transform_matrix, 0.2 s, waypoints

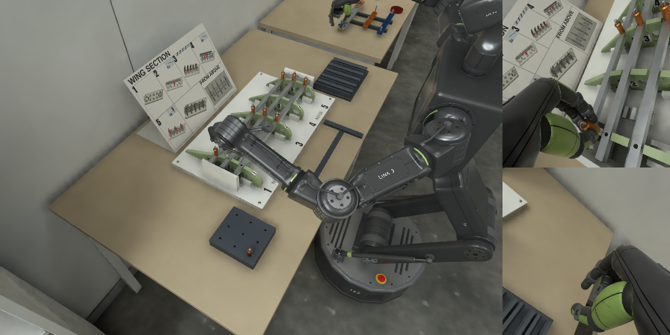R 474 -446 183, 0 1 -100, 100 -1 0, 11, tips 15 28 125, 15 65 126, 7 43 74, -10 40 66, -22 39 60. L 590 327 125, 7 -2 -100, -65 76 -6, 3, tips 15 -38 124, 24 -58 125, 5 -54 125, -10 -43 56, -22 -42 50. Base. Camera 239 909 884, 26 -56 -78, -90 -43 0
right matrix: 0.011 1.000 -0.002 0.474 1.000 -0.011 0.006 -0.446 0.006 -0.002 -1.000 0.183; gripper: 0.011; thumb: 0.015 0.028 0.125; index: 0.015 0.065 0.126; middle: 0.007 0.043 0.074; ring: -0.010 0.040 0.066; little: -0.022 0.039 0.060
left matrix: -0.761 -0.645 0.068 0.590 -0.648 0.762 -0.022 0.327 -0.037 -0.060 -0.997 0.125; gripper: 0.003; thumb: 0.015 -0.038 0.124; index: 0.024 -0.058 0.125; middle: 0.005 -0.054 0.125; ring: -0.010 -0.043 0.056; little: -0.022 -0.042 0.050
base: 0.000 0.000 0.000

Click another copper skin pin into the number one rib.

right matrix: 0.011 1.000 -0.002 0.474 1.000 -0.011 0.006 -0.445 0.006 -0.002 -1.000 0.183; middle: 0.006 0.044 0.074; ring: -0.010 0.040 0.065; little: -0.021 0.039 0.059
left matrix: -0.761 -0.645 0.070 0.591 -0.648 0.761 -0.028 0.329 -0.035 -0.067 -0.997 0.116; gripper: 0.000; thumb: 0.015 -0.050 0.120; index: 0.023 -0.052 0.123; middle: 0.006 -0.047 0.122; ring: -0.010 -0.044 0.056; little: -0.021 -0.042 0.050
